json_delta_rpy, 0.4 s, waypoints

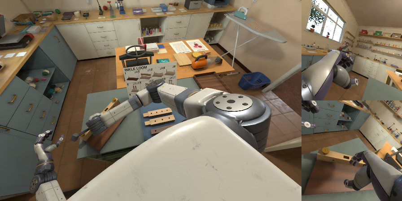R 493 75 980, 2 8 -100, 100 3 2, 54, tips 15 12 124, 24 81 125, 6 81 125, -10 40 66, -21 40 59. L 581 289 1007, 68 -67 -31, -70 -46 -55, 46, tips 15 -16 124, 20 -77 125, 4 -77 125, -13 -78 121, -28 -80 109. Base. Camera 107 -44 1610, 45 -34 -83, -61 -79 0

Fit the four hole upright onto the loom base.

{"right": {"position": {"x": -48.1, "y": -164.4, "z": -21.2}, "rotation": {"roll": 4.9, "pitch": 0.4, "yaw": -11.7}, "thumb": {"thumb_x": 0.1, "thumb_y": 0.1, "thumb_z": 0.0}, "index": {"index_x": 0.1, "index_y": 0.2, "index_z": 0.0}, "middle": {"middle_x": 0.4, "middle_y": 0.6, "middle_z": -0.3}, "ring": {"ring_x": -0.1, "ring_y": 0.4, "ring_z": -0.4}, "little": {"little_x": -0.5, "little_y": -0.1, "little_z": -0.5}}, "left": {"position": {"x": 0.0, "y": 0.7, "z": -0.1}, "thumb": {"thumb_x": 0.0, "thumb_y": -0.1, "thumb_z": 0.0}, "middle": {"middle_x": 0.0, "middle_y": -0.3, "middle_z": 0.2}, "ring": {"ring_x": -0.1, "ring_y": 0.4, "ring_z": 0.0}, "little": {"little_x": -0.3, "little_y": 0.3, "little_z": 0.7}}, "base": {"forward": 0.1, "left": 0.1, "turn_left": 0.0}}
